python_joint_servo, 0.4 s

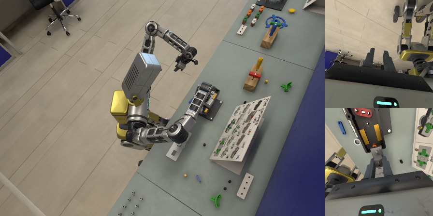R joints 121 11 -104 78 -58 96 6, 437 -26 164, -7 -9 -99, 84 -54 -1, 20. L joints -20 134 21 114 -43 100 18, 273 319 144, -51 13 -85, -25 -97 0, 26. Torso joints 303. Base. Camera 375 -619 1316, -14 46 -88, 99 5 -13
right.servo_j([2.111, 0.185, -1.820, 1.362, -1.004, 1.668, 0.104])
right.gripper.move(0.020)
left.servo_j([-0.353, 2.338, 0.370, 1.993, -0.755, 1.750, 0.318])
left.gripper.move(0.026)
torso.move(0.303)
base.move(0.000, 0.000, 0.000)

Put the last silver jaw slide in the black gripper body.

right.servo_j([2.019, 0.048, -1.837, 1.244, -1.057, 1.606, 0.070])
right.gripper.move(0.000)
left.servo_j([-0.353, 2.337, 0.369, 1.994, -0.755, 1.749, 0.319])
